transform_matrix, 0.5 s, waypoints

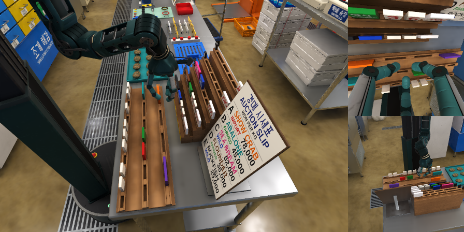R 325 -221 954, -11 -20 -97, -79 -58 20, 29, tips 0 -23 153, 20 11 153, -20 11 152. Base. Camera 115 -682 1411, 31 58 -75, 87 -49 -3
matrix: 0.608 -0.786 -0.106 0.325 -0.788 -0.583 -0.196 -0.221 0.092 0.203 -0.975 0.954; gripper: 0.029; thumb: 0.000 -0.023 0.153; index: 0.020 0.011 0.153; middle: -0.020 0.011 0.152
base: 0.000 0.000 0.000

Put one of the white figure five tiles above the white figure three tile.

matrix: 0.609 -0.789 -0.081 0.150 -0.786 -0.588 -0.190 -0.226 0.102 0.180 -0.978 0.889; index: 0.020 0.011 0.152; middle: -0.020 0.012 0.152
